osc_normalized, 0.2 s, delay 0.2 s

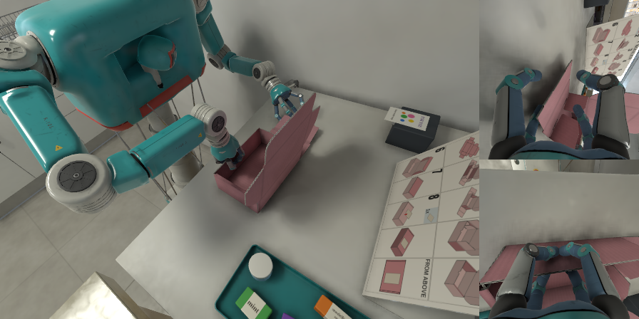R 378 -23 44, 4 21 -98, 70 69 18, 3, tips 0 -8 119, 9 0 120, 0 8 119, -7 0 119. L 435 284 42, 83 -33 -45, 56 53 64, 73, tips 0 43 123, 43 0 123, 0 -43 123, -43 0 123. Base. Camera 720 -349 605, -45 47 -76, 80 59 -11

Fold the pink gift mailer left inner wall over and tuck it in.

[0.000, 0.006, -0.013, 0.000, 0.000, 0.000, 1.00, 0.000, 0.000, 0.000, 0.000, 0.000, 0.000, 0.000, 0.000, 0.000, 0.000, 0.000, 0.000, 0.000, 0.000, 0.000, 0.000, 0.000, 0.000, -0.15, 0.000, 0.000, 0.000, 0.000, 0.000, 0.000, 0.000, -0.007, 0.007, 0.000, 0.000, 0.000, 0.000, 0.000, 0.000]
